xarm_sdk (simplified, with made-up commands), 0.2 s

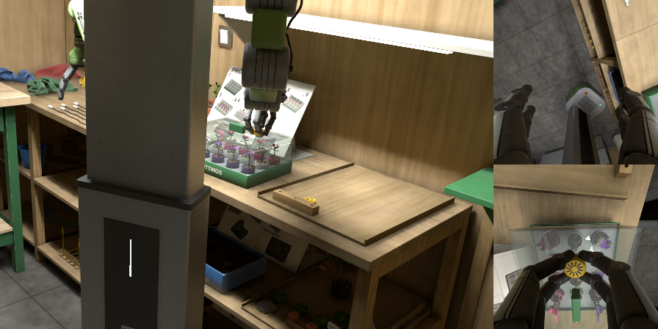R 481 -77 991, 0 0 -100, -94 35 0, 4, tips 20 -9 145, 18 12 145, -18 13 146, -18 -15 146. L 333 461 1059, 0 0 -100, 64 -77 0, 126, tips 18 74 147, 18 -74 147, -18 -74 147, -18 74 147. Base. Camera -1144 -560 1473, 90 29 -33, 33 -94 8
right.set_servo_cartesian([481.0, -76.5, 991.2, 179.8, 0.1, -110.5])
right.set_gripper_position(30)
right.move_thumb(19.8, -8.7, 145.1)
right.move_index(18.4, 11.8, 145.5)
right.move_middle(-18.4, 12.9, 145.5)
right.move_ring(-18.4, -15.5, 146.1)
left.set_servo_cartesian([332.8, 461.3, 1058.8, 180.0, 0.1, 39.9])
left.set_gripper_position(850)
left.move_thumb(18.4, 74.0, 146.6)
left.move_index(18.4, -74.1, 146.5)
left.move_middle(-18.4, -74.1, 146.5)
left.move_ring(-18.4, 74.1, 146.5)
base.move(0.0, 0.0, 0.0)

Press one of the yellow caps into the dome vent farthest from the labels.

right.set_servo_cartesian([481.7, -77.3, 990.2, 179.9, 0.2, -110.5])
right.set_gripper_position(0)
right.move_thumb(18.7, 0.2, 141.0)
right.move_index(18.4, -4.2, 138.5)
right.move_middle(-18.4, -3.1, 138.5)
right.move_ring(-18.4, 2.6, 138.2)
left.set_servo_cartesian([332.8, 461.4, 1058.7, 180.0, 0.1, 39.9])
base.move(0.1, -0.1, 0.0)
